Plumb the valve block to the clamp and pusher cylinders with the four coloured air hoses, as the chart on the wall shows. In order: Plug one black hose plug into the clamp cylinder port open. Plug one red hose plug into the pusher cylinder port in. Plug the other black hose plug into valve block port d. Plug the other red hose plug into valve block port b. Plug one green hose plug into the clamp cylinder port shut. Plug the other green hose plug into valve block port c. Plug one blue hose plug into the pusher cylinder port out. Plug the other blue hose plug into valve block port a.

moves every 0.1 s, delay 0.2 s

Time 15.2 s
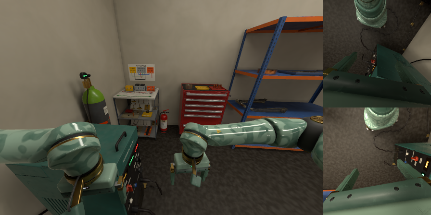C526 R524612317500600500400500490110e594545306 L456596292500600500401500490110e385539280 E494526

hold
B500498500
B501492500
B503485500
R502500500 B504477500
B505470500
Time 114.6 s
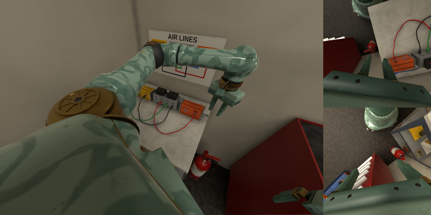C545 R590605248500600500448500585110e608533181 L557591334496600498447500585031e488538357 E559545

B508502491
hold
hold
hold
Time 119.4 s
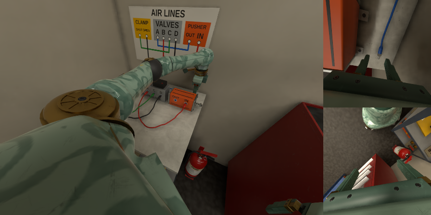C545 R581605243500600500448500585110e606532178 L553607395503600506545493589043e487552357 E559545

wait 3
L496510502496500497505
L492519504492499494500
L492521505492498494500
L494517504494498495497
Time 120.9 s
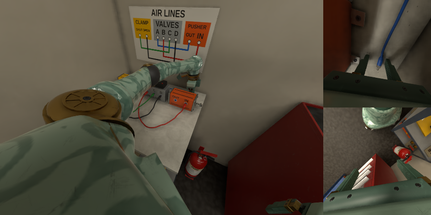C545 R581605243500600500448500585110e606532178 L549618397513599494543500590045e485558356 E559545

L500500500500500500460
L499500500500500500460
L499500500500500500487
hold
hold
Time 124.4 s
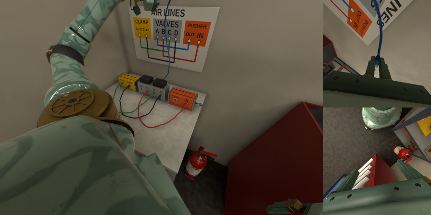C545 R580604243500600500448500585110e606531177 L509495404593503538483414548012e418537344 E559545

L482465504507503500500
L494470501503501500500
L500482500
L500493500
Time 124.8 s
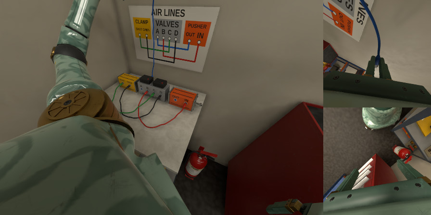C545 R581604243500600500448500585110e606531177 L497482408595495532483408535012e420538346 E559545

hold
hold
hold
hold
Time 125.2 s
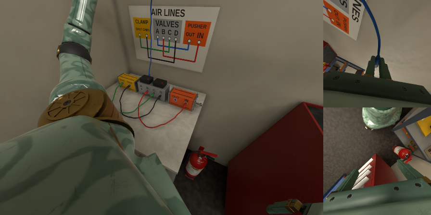C545 R581604243500600500448500585110e606531177 L497479408595495532483408535012e424537348 E559545

L501500499
hold
hold
hold
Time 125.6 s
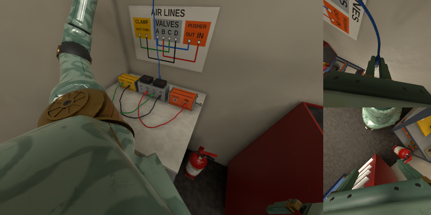C545 R581604243500600500448500585110e606531178 L497479408595495532483408535012e423537348 E559545

R500497500e499497500 L499497500e499497499
R499491499e497491499 L499491499e498490499
R499484499e495483498 L498483498e496482498
R499478499e494476498 L497476498e496475497
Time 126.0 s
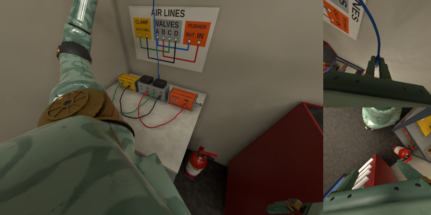C545 R581604243500600500448500585110e606532178 L497479408595495532483408535012e424537348 E559545

R499473499e493471498 L498472499e499472499
R500469500e493470497 L500470500e504474502
R500471500e494472498 L501471500e504476502
R500475500e494474498 L501474500e502477501
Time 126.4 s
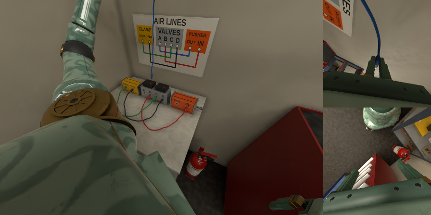C545 R584604245500600500448500585110e608532179 L500478410595495532483408535012e426537350 E559545

R500478499e495476499 L500477499e499478499
R500479500e495477499 L500479500e500479500
R500481500e496479499 L501480500e501481500
R500483500e496481499 L501483501e499482499
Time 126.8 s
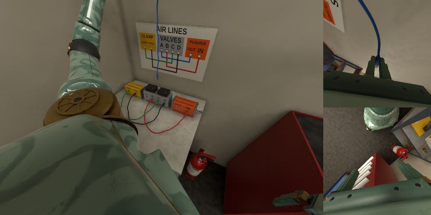C545 R587603247500600500448500585110e608530180 L503478412595495532483408535012e431537352 E559545

R500489500e497485500 L501489501e493483496
L501496500e494491497
hold
hold
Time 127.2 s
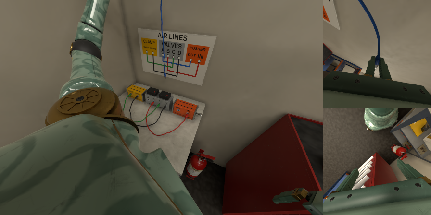C545 R589605248500600500448500585110e608530181 L506479413595495532483408535012e432537353 E559545

hold
hold
L489499495498496501500
L479499492497492502500
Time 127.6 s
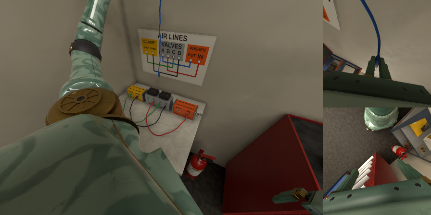C545 R589605248500600500448500585110e608530181 L506480413595495532483408535012e431536352 E559545

L474499490496491502500
L475499491496491502500
L475500491496491503500
L474500491496490503500
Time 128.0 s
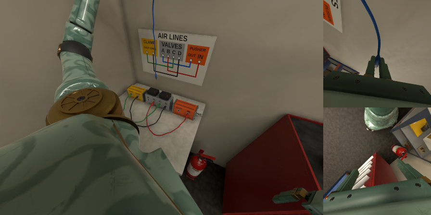C545 R589605248500600500448500585110e608530181 L498480410591499542481409538012e425536349 E559545

L465499487494487504500
L455499482492484505500
L450498480491483506500e475491473
L450499481491483506500
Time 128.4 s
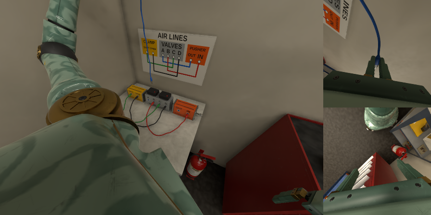C545 R589605248500600500448500585110e608530181 L484480406582507557478411541012e415535341 E559545

L451500482491483506500
L451503481491483507500
L449513479490483507500
L449525478490484507500
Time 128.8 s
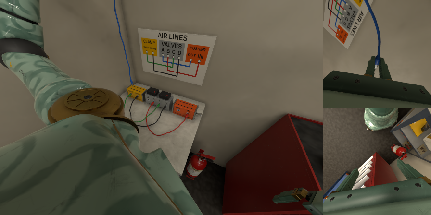C545 R589605248500600500448500585110e608530181 L463479398563522574474415547012e404529328 E559545

L458536483492487506500
L468543488493490505500e485521472
L475546490494491504500e490530483
L476547489494492504500e493535488
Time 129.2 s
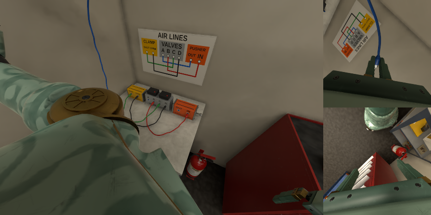C545 R589605248500600500448500585110e608530181 L444491390544536583471419550012e395528311 E559545

L478546488493493504500e497536493
L484545486491495503500e500536497
L504547483488501500500e502531499
L526546480486508497500e502523499
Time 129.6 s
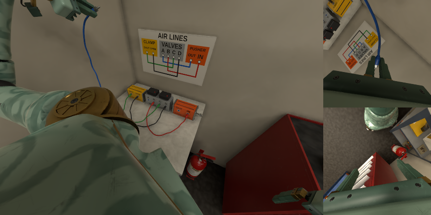C545 R589605248500600500448500585110e608530181 L434512385532545583469422554012e392544305 E559545

L539544476483512496500e503514500
L544541472480514495500e500506498
L546539470479515496500e499497498
L547540469479516497500e500496501
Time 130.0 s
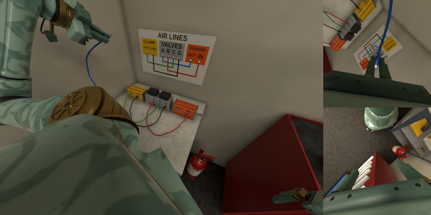C545 R589605248500600500448500585110e608530181 L445531376543559569473436572012e393556304 E559545

L548539471480517499500e501495507
Re500501500 L546541472480518501500e503495513
L544543473480519503500e506494519
L542542473482519504500e506489522
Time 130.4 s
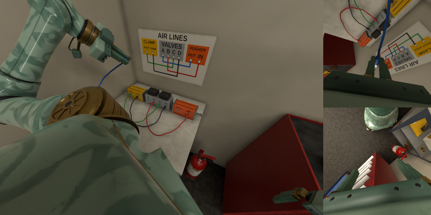C545 R589605248500600500448500585110e608529181 L465548364557573537490461592012e393555305 E559545

R500500499 L541543472483520506500
L539543472484520507500
L539546473485521509500
L537547475487520510500e526490546
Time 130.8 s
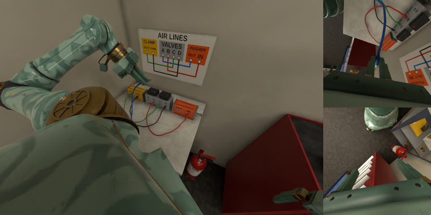C545 R589605248500600500448500585110e608530181 L483567352556583500519487597012e396551314 E559545

L534548478491516511500e531492546
L533549480495511512500e535491544
L531550484499505512500
L530552487503499511500
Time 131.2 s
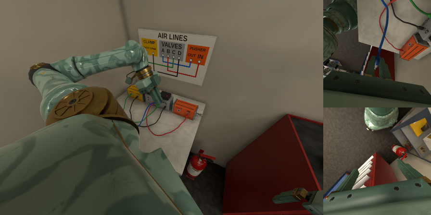C545 R589605248500600500448500585110e608530181 L498588342539588473544508590012e406547332 E559545

L529553492507494511500
L527553496509491511500
L526551501509486510500e553501528
L524547506508481510500e552503523
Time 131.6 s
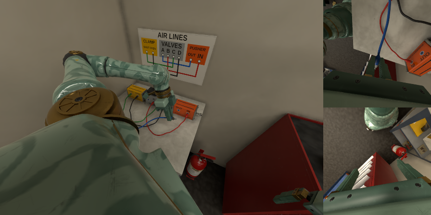C545 R589604248500600500448500585110e608530181 L510609337524595478540511591012e424544348 E559545

L516533512506475507500e538503514
L510520517504471504500
L505509522503469502500
L502504523502468502500
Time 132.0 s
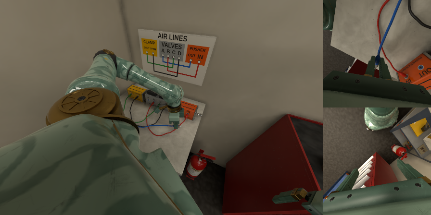C545 R589605248500600500448500585110e608530181 L519627341515599493509505599012e444545358 E559545

L501501524501468501500
L501500524501468501500
L500501524501469502500
L500501523501468502500
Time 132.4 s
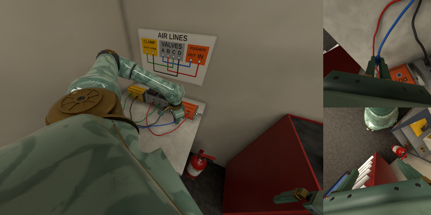C545 R589605248500600500448500585110e608530181 L520629351514599502463503593012e446545359 E559545

L501504524501468501500
L502508524501470501500
L502513523501474501500
L502514520500480501500
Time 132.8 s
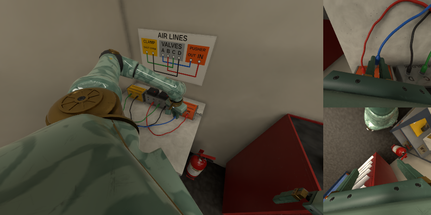C545 R589605248500600500448500585110e608530181 L520630361509599509425501566012e449546359 E559545

L501509512500488500500
L500503504
hold
hold
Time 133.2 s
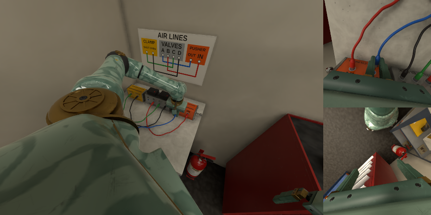C545 R589605248500600500448500585110e608530181 L521635368505599510411500545012e453547360 E559545

hold
hold
L501500501
L503500503500501500500
L504500504
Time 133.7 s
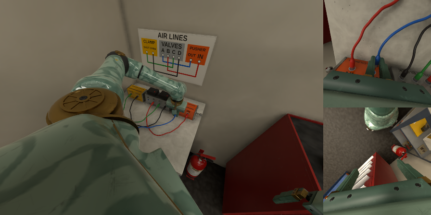C545 R589605248500600500448500585110e608530181 L521635368505599510411500545012e453547360 E559545

L503500505
L503500505
L502499504
L502499505e504497501
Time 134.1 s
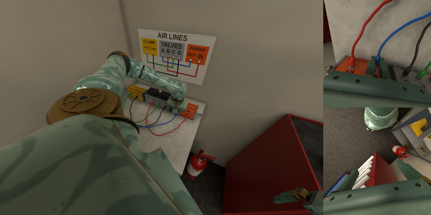C545 R589605248500600500448500585110e608530181 L522635370505599510411500546012e455547360 E559545

L502499505
L503499507
L503501507501500500500
L503501506
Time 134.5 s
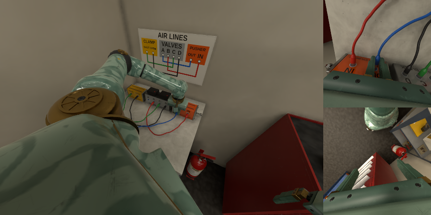C545 R589604248500600500448500585110e608530181 L523635372505599510411500546012e456546361 E559545

L502501506
L503500507
L504501509
L505501510
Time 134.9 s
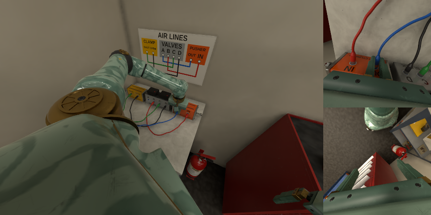C545 R589604248500600500448500585110e608530181 L524635374505599510411500546012e457546362 E559545

L504501509
L500501501
L500501501501500499500
hold
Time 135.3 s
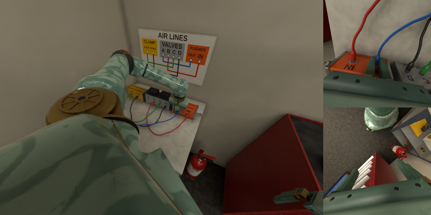C545 R589604248500600500448500585110e608530182 L525635375505599510411500546012e459547362 E559545

hold
hold
hold
L500501499501500500500
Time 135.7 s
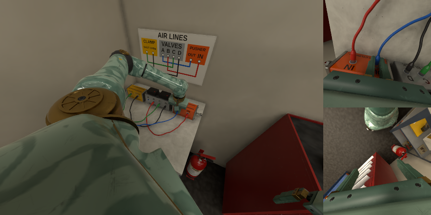C545 R589604248500600500448500585110e608530181 L524635374506599510411500546012e458546361 E559545

L498501497
hold
L498500496
hold
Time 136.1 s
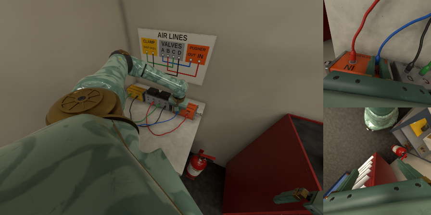C545 R589604248500600500448500585110e608530181 L524635374506599512411500546012e457546361 E559545

hold
hold
hold
L498501497499500500520
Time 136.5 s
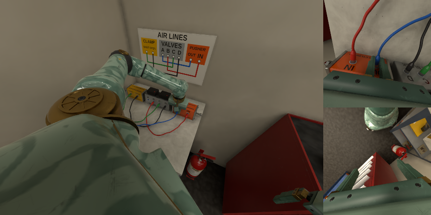C545 R589604248500600500448500585110e608530181 L524635374506599512411500546012e457546361 E559545

L499501498
L500500500
L500498500
L496490493
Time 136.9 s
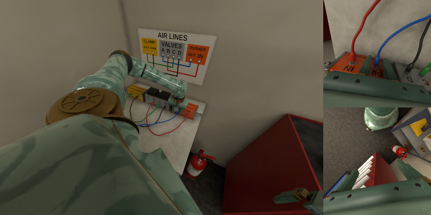C545 R589604248500600500448500585110e608530181 L524635374506599511411500546032e457547361 E559545

L489481486500499500500
L473477485500492500500
L458479489500485500500
L446487497500480500500
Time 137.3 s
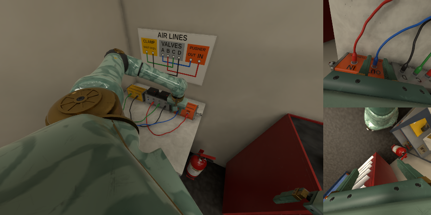C545 R589604248500600500448500585110e608530181 L521630370506599511410500544032e453545360 E559545

L439495503500476501500
L437500506500474501500
L438501506500474500500
L437501506500474500500e454503467
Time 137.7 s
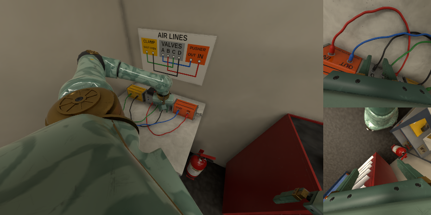C545 R589604248500600500448500585110e608530181 L498625369502599513401500515032e432545353 E559545

L438500507500474501500e459504466
L439500507500474501500e464502465
L440500507500474500500e470499466
L440501508500475500500e474499467
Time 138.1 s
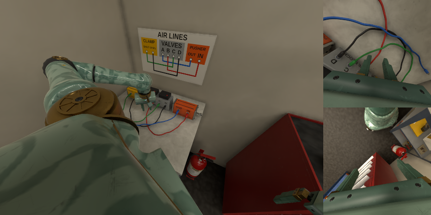C545 R589604248500600500448500585110e608530181 L472625372497599513403501477032e413545339 E559545

L438501509500474501500e478499469
L438500508500474501500e482498471
L438498507500475501504e485498473
L438499506500475500500e487499475
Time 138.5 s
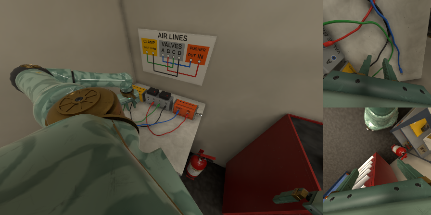C545 R589605248500600500448500585110e608530181 L446626375493599511418500442032e401546325 E559545

L438503506500476500497e490500479
L443513504501481501500e494505486
L449520503500486501500e497510491
L463520503500492501500e499511495
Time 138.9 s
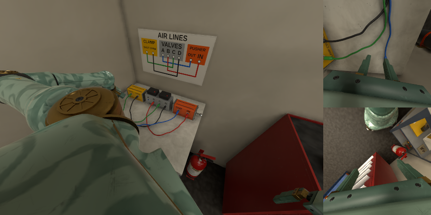C545 R589604248500600500448500585110e608529181 L419627378490599507444500417033e396545314 E559545

L475517502501495501500
L488508500
L496502499
hold
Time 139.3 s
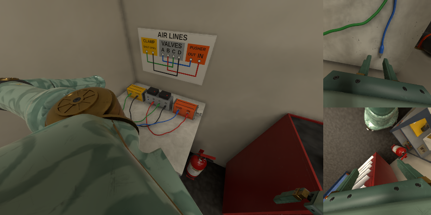C545 R589604248500600500448500585110e608529181 L405634378488599506454500411033e395549311 E559545

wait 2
L500500500
L499500500
L499500501
hold
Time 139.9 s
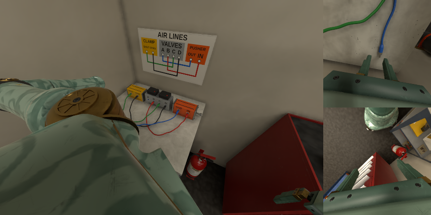C545 R589604248500600500448500585110e608529181 L405634378488599507454500411033e394549311 E559545

hold
hold
L503509495500497500500
L506518490499495500500
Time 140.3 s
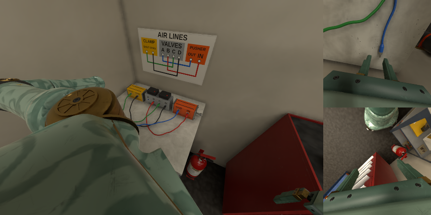C545 R589604248500600500448500585110e608529181 L404634378488599507454500411033e395549311 E559545

L507519490499494500500
L506516493500496500500e500508500
L504512495500498500500
L503509497500498500500
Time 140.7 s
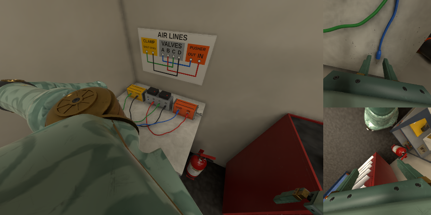C545 R589604248500600500448500585110e608529181 L406641375487599505460499408033e395550312 E559545

L502505499
L501503499
hold
hold
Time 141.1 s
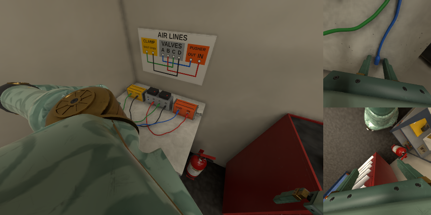C545 R589604248500600500448500585110e608529181 L408645374487599505462500407033e395553313 E559545

L500500500500500500467
hold
hold
hold
hold
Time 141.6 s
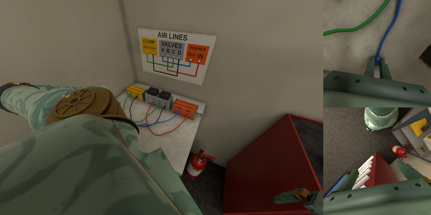C545 R589604248500600500448500585110e608529181 L408645374487599505462500407013e396553313 E559545

hold
L503486501
Re500500500 L508472503e497486497
L514461503500502500500e497483497
L519459503500506499500e498481499
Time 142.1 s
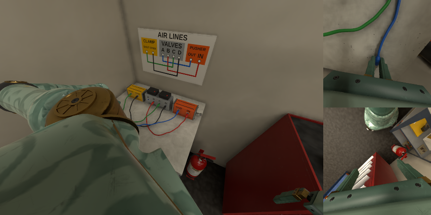C545 R589604248500600500448500585110e608529181 L409641375487599505462500407012e395552312 E559545

L525467506499516499500e501487504
L530478511499526500500e504496510
L533489513500531500500e506502514
L533496512500532500500e506505513
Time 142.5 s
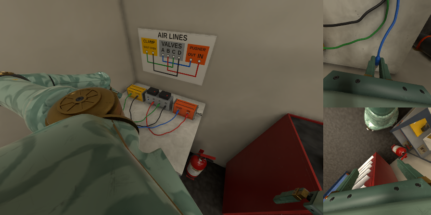C545 R589604248500600500448500585110e608529181 L417626377489599507448500415012e394545312 E559545

L532500510500532499500e507507514
L532499511500532499500e508506515
L532498511500532499500e509505516
L532499511500532500500e510506517
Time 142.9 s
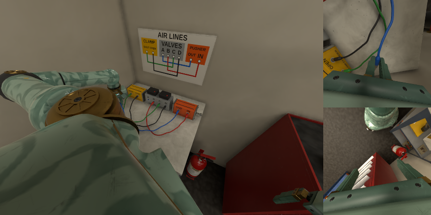C545 R589605248500600500448500585110e608530181 L432625382493599511414500448012e397547318 E559545

L533499511500533500500e512505519
L533499511499532500500e513504520
L534502511499532500500
L536505511500531499500
